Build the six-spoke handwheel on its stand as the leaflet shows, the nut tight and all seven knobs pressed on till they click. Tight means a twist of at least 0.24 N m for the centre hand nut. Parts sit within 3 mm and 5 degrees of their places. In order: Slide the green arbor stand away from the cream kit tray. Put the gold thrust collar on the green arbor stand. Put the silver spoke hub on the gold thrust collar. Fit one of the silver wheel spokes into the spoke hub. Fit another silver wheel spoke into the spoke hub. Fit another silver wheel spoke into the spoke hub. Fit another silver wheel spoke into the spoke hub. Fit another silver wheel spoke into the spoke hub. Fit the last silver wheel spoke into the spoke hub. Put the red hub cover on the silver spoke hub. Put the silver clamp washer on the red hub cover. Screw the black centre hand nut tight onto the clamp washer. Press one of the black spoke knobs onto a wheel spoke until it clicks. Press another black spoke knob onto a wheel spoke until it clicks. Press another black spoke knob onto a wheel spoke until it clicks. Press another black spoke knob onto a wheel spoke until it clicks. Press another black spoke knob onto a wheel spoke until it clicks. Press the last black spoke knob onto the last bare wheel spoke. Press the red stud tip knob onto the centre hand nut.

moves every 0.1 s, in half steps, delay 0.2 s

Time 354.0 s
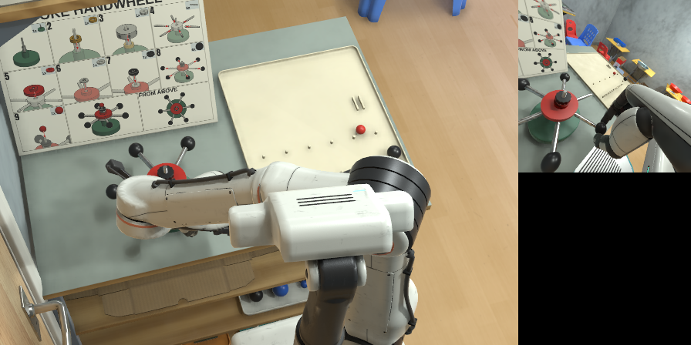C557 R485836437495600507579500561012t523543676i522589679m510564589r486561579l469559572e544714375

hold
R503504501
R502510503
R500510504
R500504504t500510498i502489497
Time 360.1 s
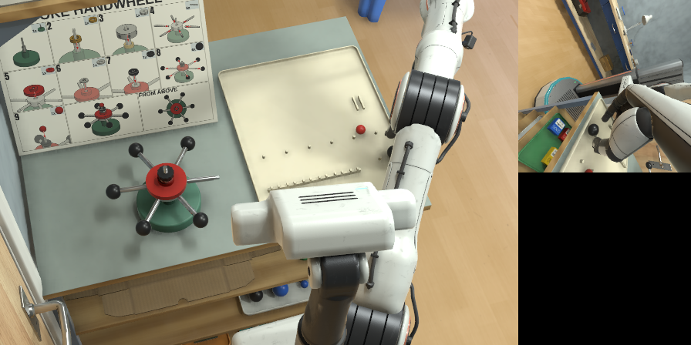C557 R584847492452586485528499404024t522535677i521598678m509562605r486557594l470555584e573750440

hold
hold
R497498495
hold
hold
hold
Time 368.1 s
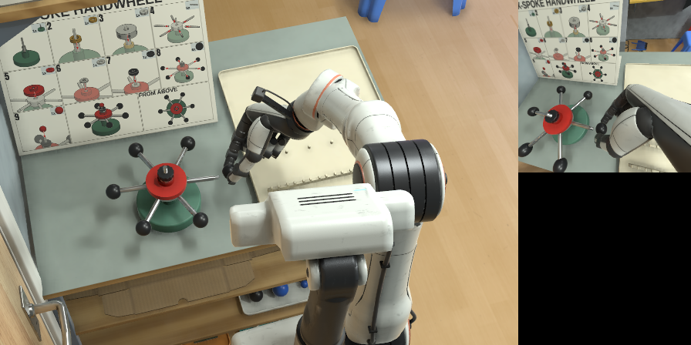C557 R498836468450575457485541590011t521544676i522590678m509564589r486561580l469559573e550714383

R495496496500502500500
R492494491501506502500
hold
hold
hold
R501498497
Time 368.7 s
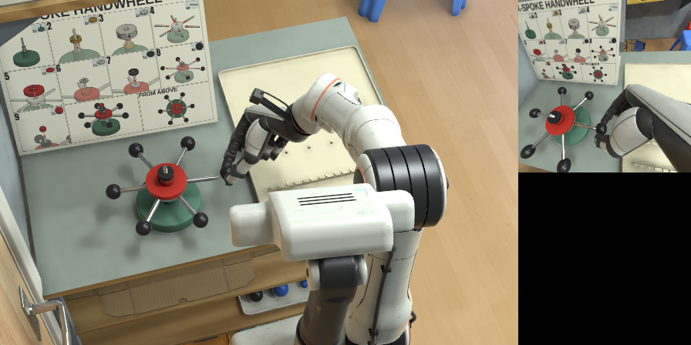C557 R497835466448575459487540591011t521544676i522590678m509564589r486561580l469559573e550714381

R503498494500502500500
hold
hold
R502500499
hold
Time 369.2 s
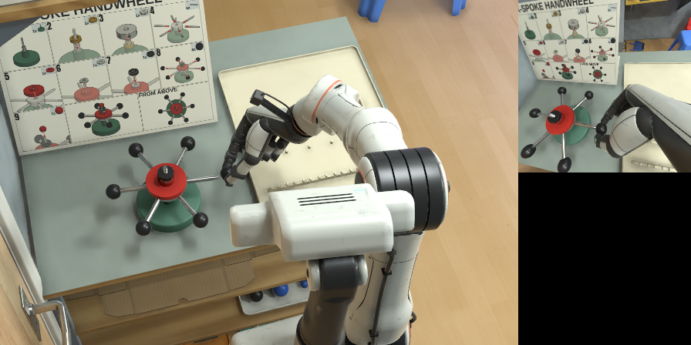C557 R498835466448575460488540591011t521544676i522590678m509564589r486561580l469559573e550714380

Rt502510498
hold
R498500501500498500500
R495502503500494500500
R495502503500494500500
R494500501
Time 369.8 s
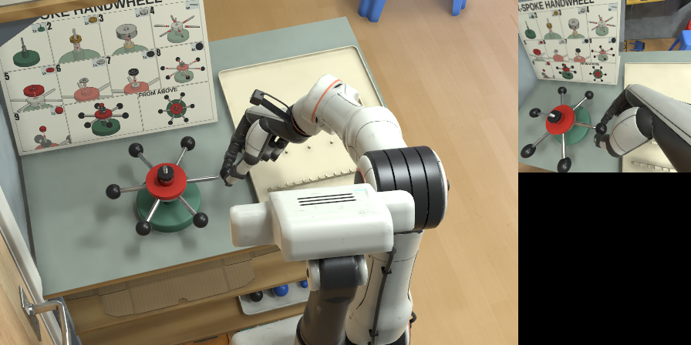C557 R497835466448575459487541590011t522545676i522590678m509564589r486561580l469559573e550714381

R494500497
R497502495500500500500
hold
R500500500
R500500500
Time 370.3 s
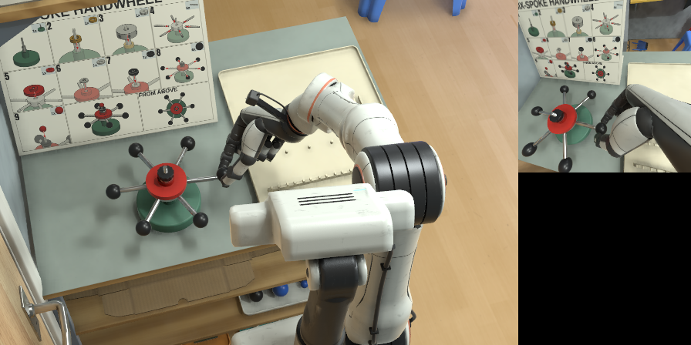C557 R496836466450575457485541590011t522545676i522590678m509564589r486561580l469559573e550714382

hold
hold
R502502496
R501506495
R500506496
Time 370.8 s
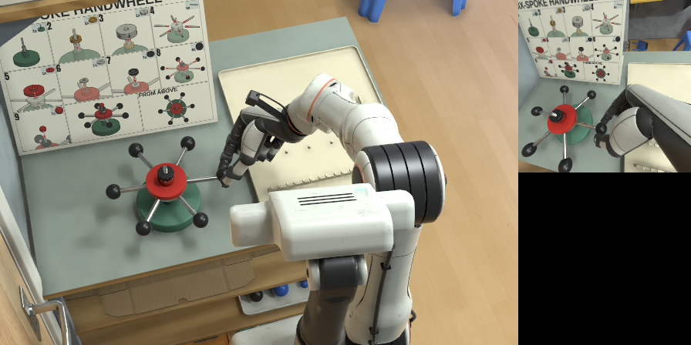C557 R496836466449575458485541590011t522545676i522590678m509564589r486561580l469559573e550714382

R495504496
R491500496
R486500496
R486498496
R487498498
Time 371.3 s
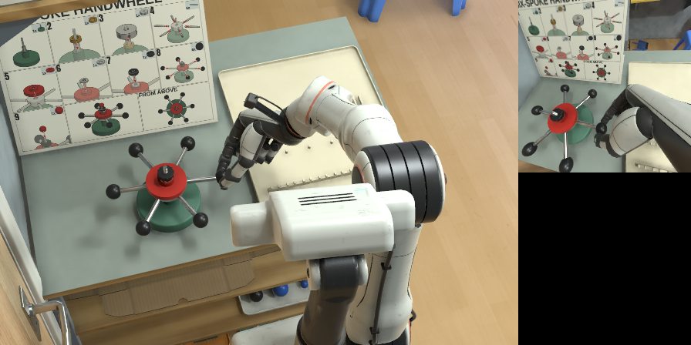C557 R495837465449575458485541590011t521545676i522590678m509564589r486561580l469559573e550714383

R492498498
hold
hold
hold
R506500499t503507498i501492498
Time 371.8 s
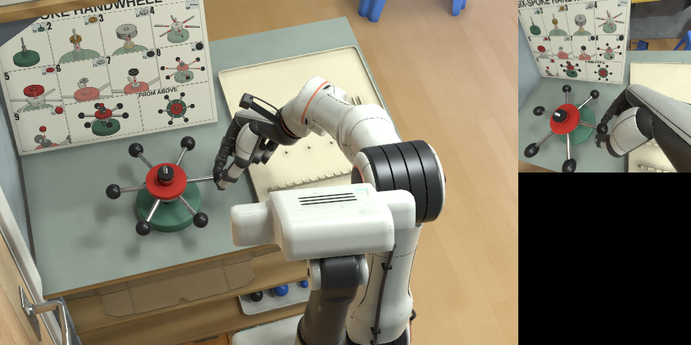C557 R493837465450575458485541590011t520545676i521590678m509564589r486561580l469559573e549714382

R514500501t503506499i501494499
Rt502505499i501495499m500500501r499500501
R507500500t500504499i500496499m500499503r500499502l501500502
Rt500502499i500497499m500499504r500499503l501499503
Rm500499504r500499503l501499503
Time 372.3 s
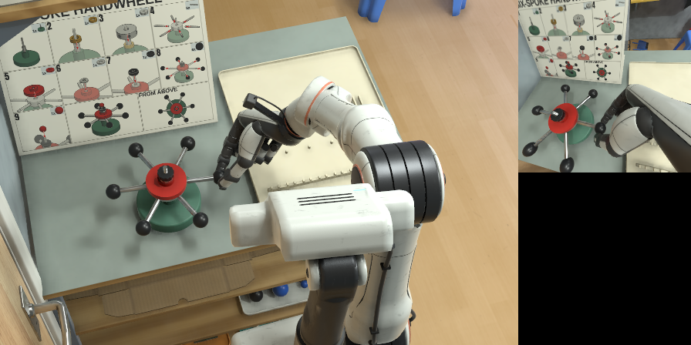C557 R495837465449575458485541590011t522545676i522590678m509564589r486561580l469559573e549714383

Ri500497500
R502498499t500501500i500499500m500500499r500500499l500500499
Rt500499500i500501500m500501498r500501498l500501498
R502498499
Rt500498500i500502500r500500499
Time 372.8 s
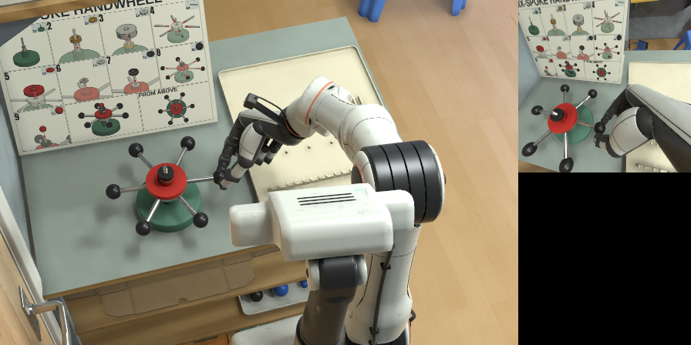C557 R495837465449575458485541590011t522544676i522591678m509562592r486560583l469558575e550714383

Rt500497500i500503500
Rt500493500i500506500m500499502r500499502l500499502
Rt500493500m500501505r500500505l501498505
Rt499495500m500501506r500499505l500499505
Rm500500506r500500505l500500504
Rm500500505l500500504
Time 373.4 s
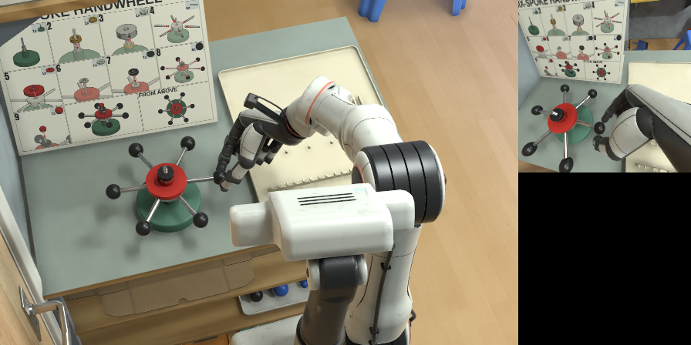C557 R495837465449575458485541590022t522537676i522597678m509563594r486559584l469557576e550714382

R502498499r500500503
R502496499m500500503r499500503
R500496500m500500503l501499502
R501496502r500499502
R505490504m500500502
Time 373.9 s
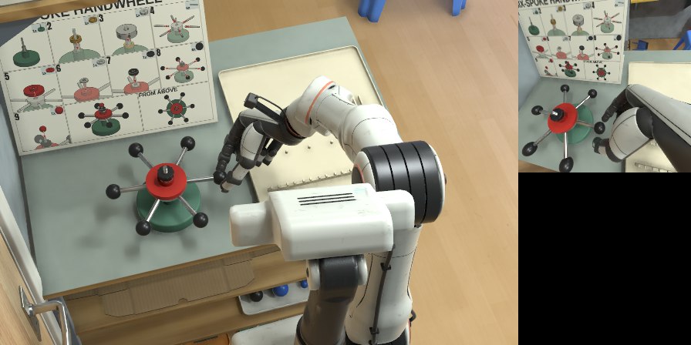C557 R495837465449575458485541590024t521535676i522599678m509563601r486559590l469557582e550714382

R508482505m500499502r500499501l501499501
R510478506r500499501
R510478506m499499502r500499501
R506486503
hold
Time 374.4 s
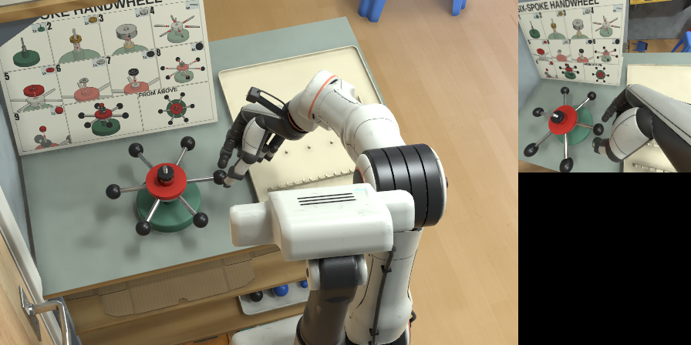C557 R496834466449575458485541590024t521535676i522599678m509562605r486558593l470555585e550714381

hold
R534482515508500498500t500502500i499497500
R571468535518500494500t500504500i499495500
R598476549526496489500
R606494554530490485500i500496499m500500499
